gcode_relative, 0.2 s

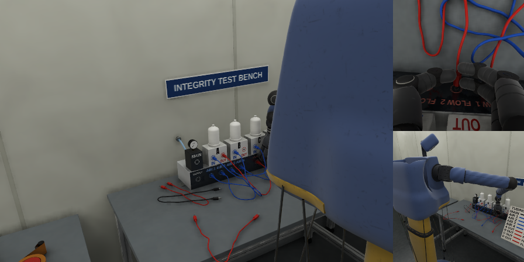R 746 -485 48, 10 -1 -99, 12 99 0, 3, tips 0 -15 160, 15 7 161, -15 13 161. Base. Camera -361 719 799, 79 -52 -32, -57 -82 -6

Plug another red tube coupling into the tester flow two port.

G91 G1 X2.7 Y-0.4 Z0.6 A0.0 B0.0 C0.0 S0.0
M100 (thumb) 0.0 4.1 -3.5
M100 (index) 0.0 -3.8 -3.0
M100 (middle) 0.0 -3.5 -2.1
